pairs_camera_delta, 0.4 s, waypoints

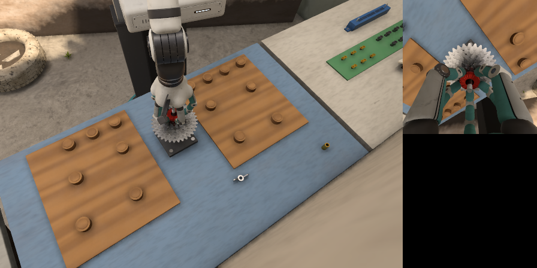R -80 -62 736, -5 47 88, -45 -80 40, 38, tips 0 -27 146, 26 -8 147, 16 21 147, -16 22 147, -26 -8 147. Base. Camera 770, 5 -47 -88

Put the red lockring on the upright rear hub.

position x=+0 y=-3 z=-6 rotation rx=+0.0 ry=+0.1 rz=+0.3 grip=+4 thumb thumb_x=+0 thumb_y=-2 thumb_z=+0 index index_x=+2 index_y=-1 index_z=-1 middle middle_x=+1 middle_y=+1 middle_z=-1 ring ring_x=-1 ring_y=+2 ring_z=+0 little little_x=-2 little_y=-1 little_z=-1
